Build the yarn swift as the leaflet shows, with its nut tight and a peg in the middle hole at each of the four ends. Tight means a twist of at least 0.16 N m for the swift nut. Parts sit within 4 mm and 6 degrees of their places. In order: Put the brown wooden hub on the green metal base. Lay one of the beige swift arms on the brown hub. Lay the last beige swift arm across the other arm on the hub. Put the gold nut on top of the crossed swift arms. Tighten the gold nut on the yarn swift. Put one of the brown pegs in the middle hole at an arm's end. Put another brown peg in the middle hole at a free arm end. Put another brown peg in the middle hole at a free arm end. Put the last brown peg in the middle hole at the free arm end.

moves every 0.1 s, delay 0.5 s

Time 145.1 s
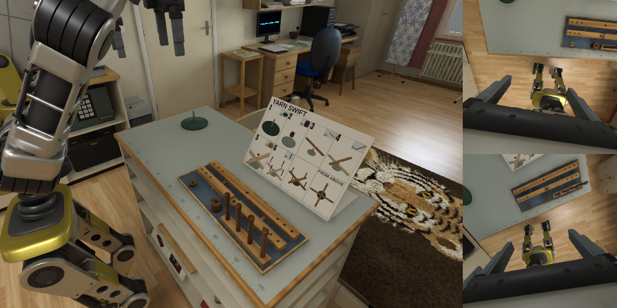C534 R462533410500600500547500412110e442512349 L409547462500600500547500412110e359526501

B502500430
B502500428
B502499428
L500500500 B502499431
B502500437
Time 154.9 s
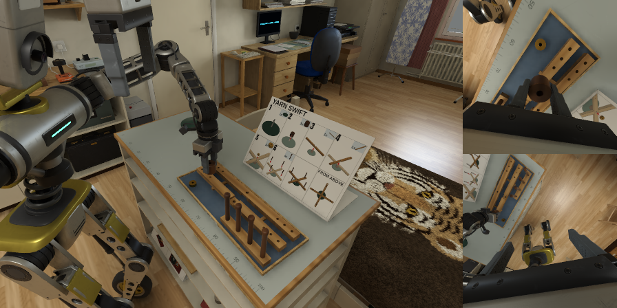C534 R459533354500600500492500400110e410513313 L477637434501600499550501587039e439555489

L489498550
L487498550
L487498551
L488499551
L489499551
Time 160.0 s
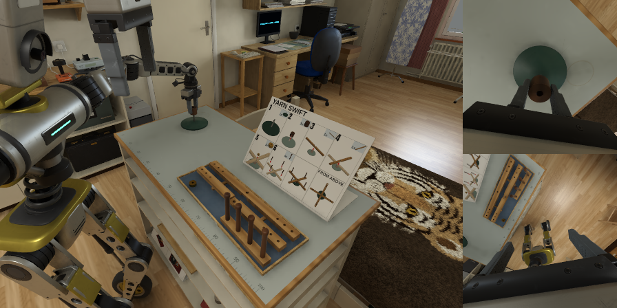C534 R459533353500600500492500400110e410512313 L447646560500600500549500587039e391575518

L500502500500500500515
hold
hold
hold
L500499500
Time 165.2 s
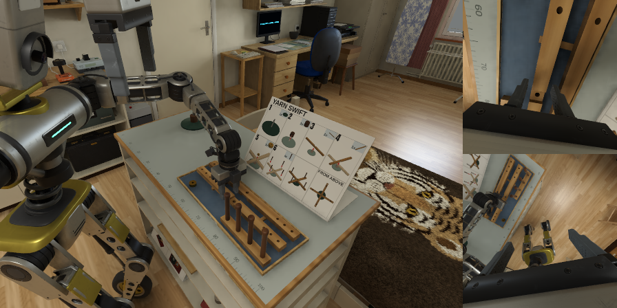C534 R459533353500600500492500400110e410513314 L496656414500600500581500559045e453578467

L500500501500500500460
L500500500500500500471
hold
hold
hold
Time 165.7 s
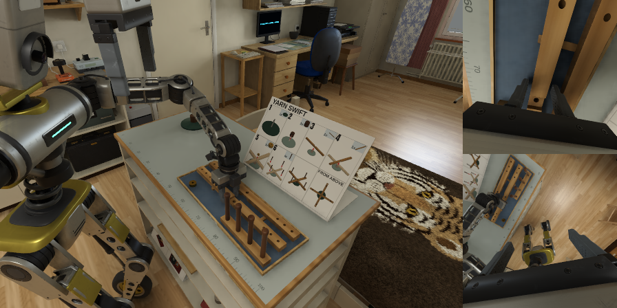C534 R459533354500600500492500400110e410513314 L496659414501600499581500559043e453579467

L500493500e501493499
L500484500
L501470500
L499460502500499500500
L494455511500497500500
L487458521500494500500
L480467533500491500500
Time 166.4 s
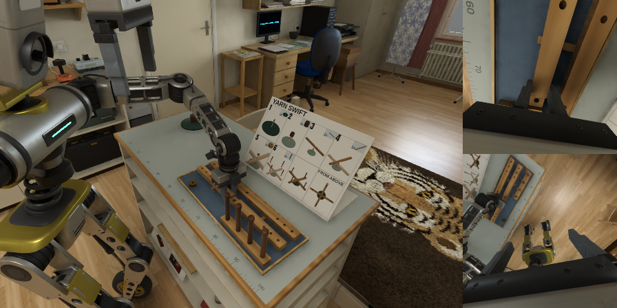C534 R459533354500600500492500400110e410513313 L496656414500600500581500559029e453576467

L475478540500489501500
L473486543500488501500
L473490544500487501500
L474492545500487501500e466497538
L474494546500487501500e463499536
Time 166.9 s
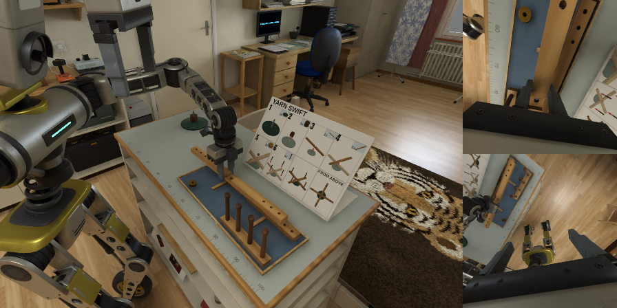C534 R459533353500600500492500400110e410513313 L490635423501600500575499566029e447565480

L474495548500487500500
L475497550501487500500
L477498549501487501500
L479499548500487501500
L481500549500487500500
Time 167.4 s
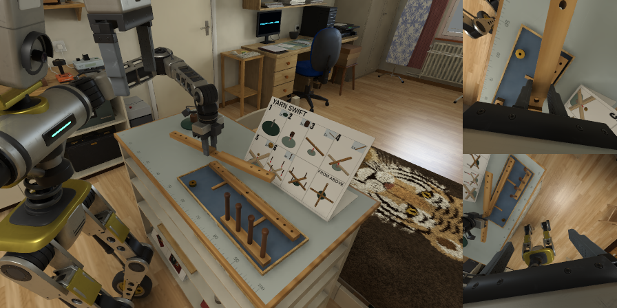C534 R459533354500600500492500400110e410512313 L475629447500600499557500582029e428563502

L481500550501487500500
L482500549501487500500
L483500549500486500500
L483499550500486501500
L484499552500487500500e469515501
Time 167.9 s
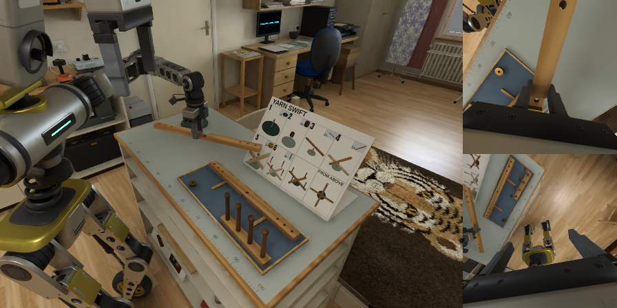C534 R459533353500600500492500400110e410512313 L462628474500600500535500594029e403570516

L486501552501487500500e473515500
L486502551501487500500e480510499
L488502551501487500500e485505499
L490503551500487500500e491504499
L492506552500487500500e496503499
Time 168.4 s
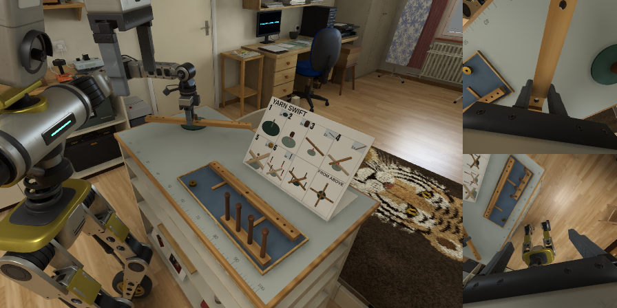C534 R459533353500600500492500400110e410512313 L452628502500600499510501600029e382578519

L492508552501487500500
L492510551501487500500
L493511549501488500500
L495512544501490500500
L497513536501492500500
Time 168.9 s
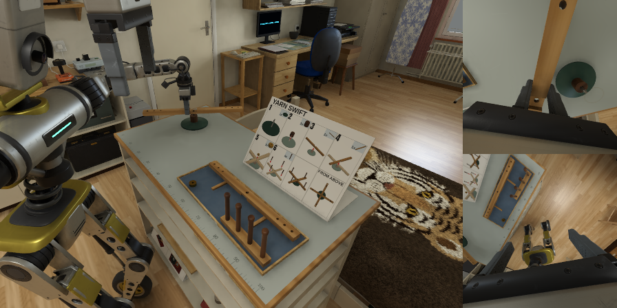C534 R459533354500600500492500400110e410512313 L445630531500600499485501599029e375582518

L499513521501495499500
L500512508501498499500
L501507502
hold
hold
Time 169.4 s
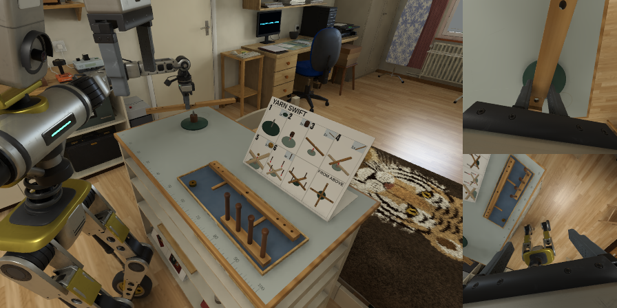C534 R459533354500600500492500400110e410512313 L441636556499600499464501593029e380579519

hold
hold
hold
hold
L500501499
L500503498
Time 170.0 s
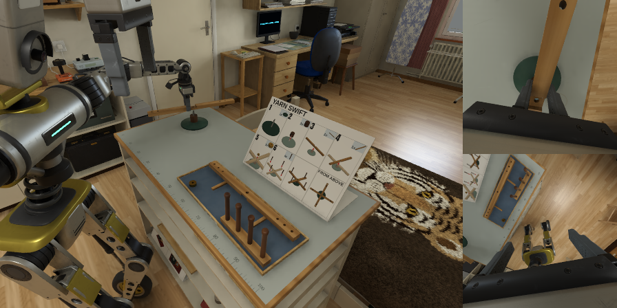C534 R459533354500600500492500400110e410512313 L441640558500600500462500593029e380578519

L499504498
L499505499
L500505500
L500505500e501504500
L500504500
L500504500
L500505500
L500505500
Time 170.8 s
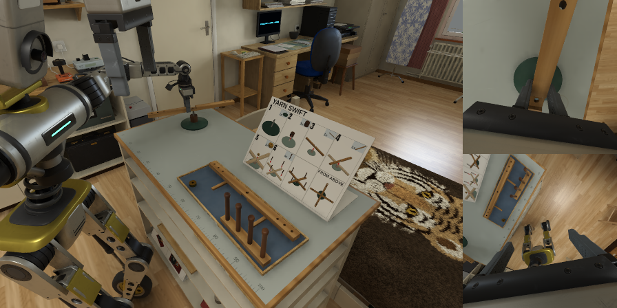C534 R459533354500600500492500400110e410512313 L441642557500600500462500593029e380579519

L500505499
L500504499
L500504499
L500504499
L500505499
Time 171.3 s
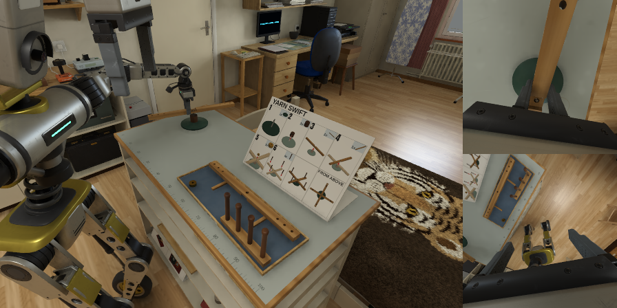C534 R459533354500600500492500400110e410512313 L441645557500600500462500593029e381579519

L500505500
L500504500
hold
hold
hold
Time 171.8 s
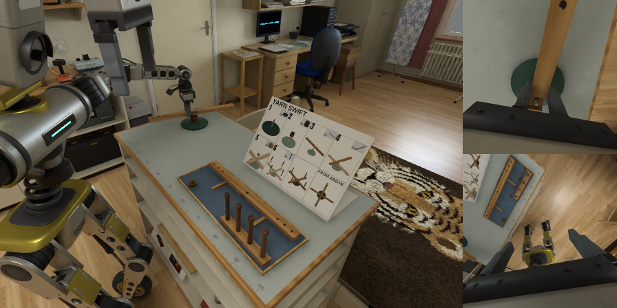C534 R459533354500600500492500400110e410512313 L441648557500600500462500593029e381579519

L500501500
hold
L499502500
L499502500500500501517
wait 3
L500499500
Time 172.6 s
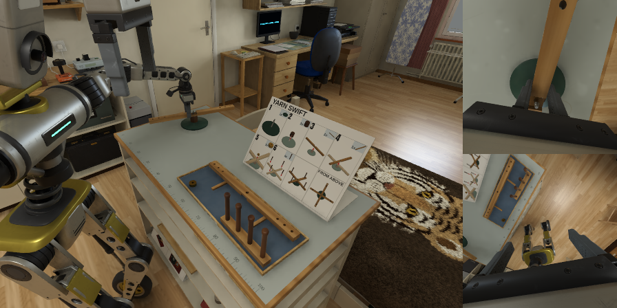C534 R459533353500600500492500400110e410512313 L441649557501600500462500593029e381579519

L500493499
L501486499
L502478496500501500500
L504474491500502500500
L510482479500506500500
L516494466500510500500
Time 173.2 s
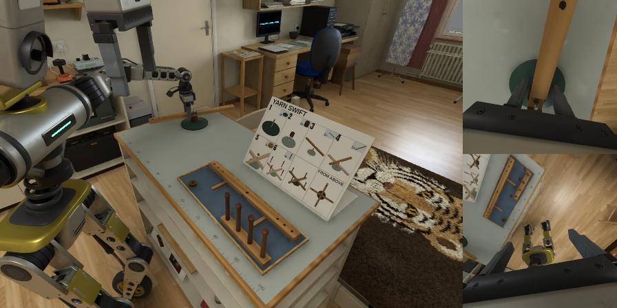C534 R459533353500600500492500400110e410512313 L440649557499600500462500593046e381579519

L520501457500512500500
L523503453499513500500
L523503452499513500500
L523502452500513500500
L523501451500514500500
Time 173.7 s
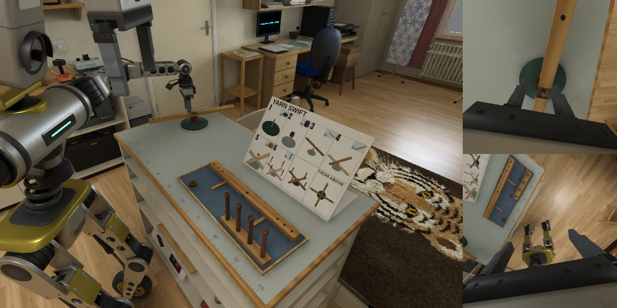C534 R459533354500600500492500400110e410512313 L444639550500600500469500595046e379579519

L523501451499514500500
L523502451499514500500
L523503452499513500500
Re500499500 L523503452500513500500e534488492
L524504452500514500500
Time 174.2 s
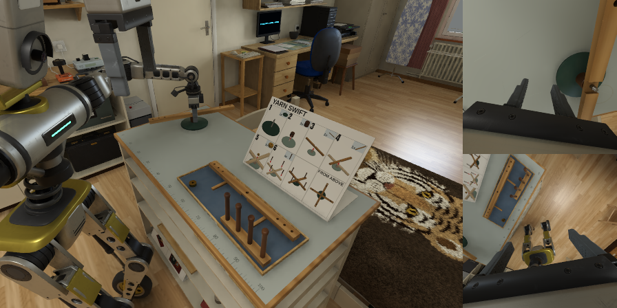C534 R459533354500600500492500400110e410512313 L457640524500600501494499600046e387576519

L525503453499514499500
L523504452499513500500
L523502451500513500500
L522502451500514500500
L522502452499514500500
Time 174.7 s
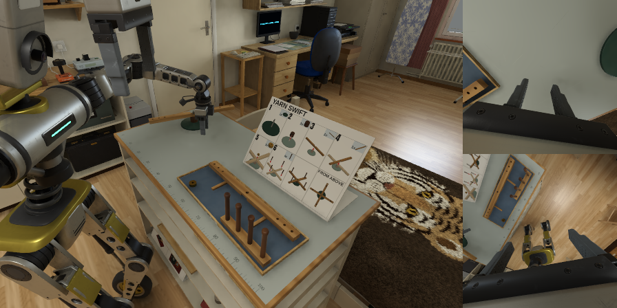C534 R459533354500600500492500400110e410512313 L470642498500600501520499598046e405571515

L523503453499513500500e536495471
L524504453500513499500
L524503453500514499500
L523502452500514500500
L522501451500513500500
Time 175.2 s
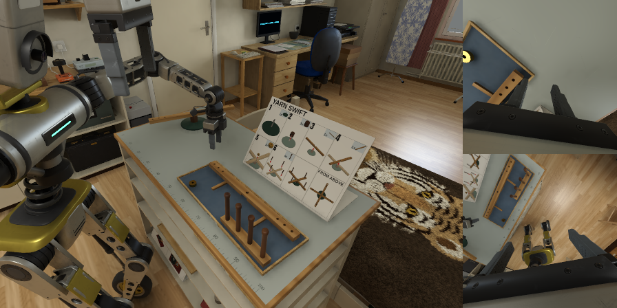C534 R459533353500600500492500400110e410512313 L484643471499600500545500589046e426567504

L522502451499513499500
L522503453499513499500
L518508462500511500500
L512513472500508500500
L507516485500505499500
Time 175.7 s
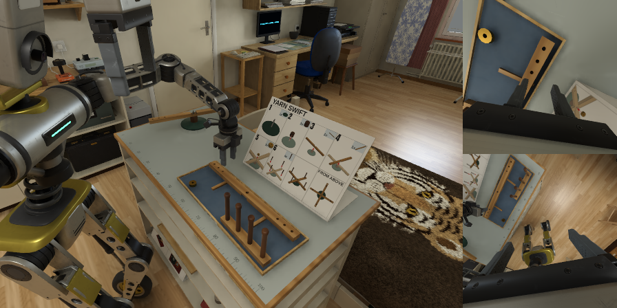C534 R459533354500600500492500400110e410512313 L497645444499600500567500574046e445568484

L503515495
L500509499
hold
hold
hold
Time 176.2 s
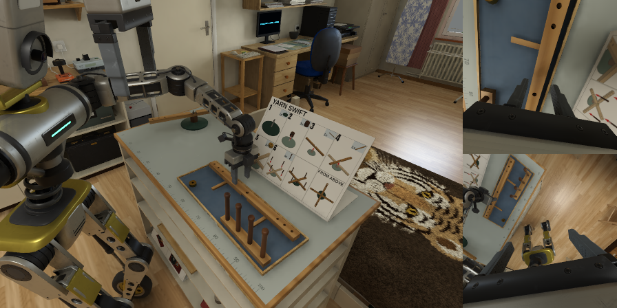C534 R459533353500600500492500400110e410512313 L507649423499600500580501560046e453574466

hold
L501507500
L501513500
L501516500
L501514500
L500509500
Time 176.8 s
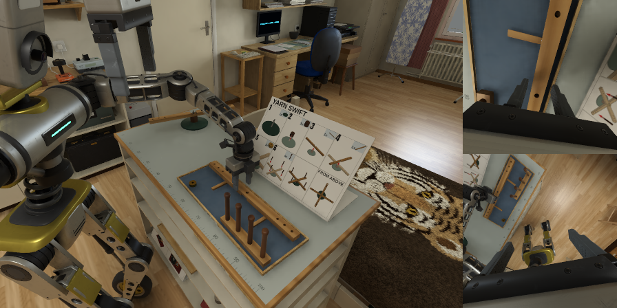C534 R459533354500600500492500400110e410512313 L507653423500600500581500559046e454575466

hold
hold
L500499500499500500460
L500499500499500500460
L500500500500500500460
